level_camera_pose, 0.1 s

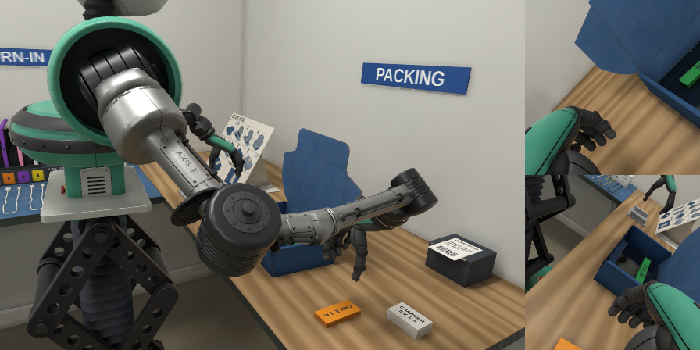R 178 395 675, -11 99 -2, -50 -4 87, 65, tips 15 7 125, 21 87 126, 4 87 125, -12 88 122, -27 89 109. L -111 372 1188, 0 100 0, -97 0 -26, 73, tips 15 -3 125, 21 -91 125, 4 -91 126, -12 -91 122, -27 -93 108. Base. Camera 524, 1 30 95, 100 -4 0
R545599419489599498450496587065t500500500i500500500m500500500r500500500l500500500 L472593547500600500403500474073t500500500i500500500m500500500r500500500l500500500 B500500500

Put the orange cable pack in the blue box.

R544608418489599498451496587066t500499500 L477593555500600500403500474073t500499500
